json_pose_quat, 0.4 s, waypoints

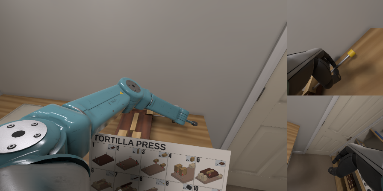R 419 -201 404, 0 0 -100, 100 0 0, 7, tips 15 31 124, 15 63 125, 7 44 74. L 620 403 31, 13 24 -96, -71 -66 -26, 0, tips 17 -36 106, 19 -54 108, 7 -45 63. Base. Head 49 35. Camera 99 67 608, 54 62 -57, 76 -65 0
{"right": {"position": [0.419, -0.201, 0.404], "rotation": [0.000, -0.706, -0.708, 0.000], "gripper": 0.007, "thumb": [0.015, 0.031, 0.124], "index": [0.015, 0.063, 0.125], "middle": [0.007, 0.044, 0.074]}, "left": {"position": [0.620, 0.403, 0.031], "rotation": [0.137, -0.910, 0.390, -0.014], "gripper": 0.000, "thumb": [0.017, -0.036, 0.106], "index": [0.019, -0.054, 0.108], "middle": [0.007, -0.045, 0.063]}, "base": [0.000, 0.000, 0.000], "head": [0.858, 0.603]}

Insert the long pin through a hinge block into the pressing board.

{"left": {"position": [0.598, 0.430, 0.031], "thumb": [0.019, -0.039, 0.104], "index": [0.019, -0.050, 0.106]}}
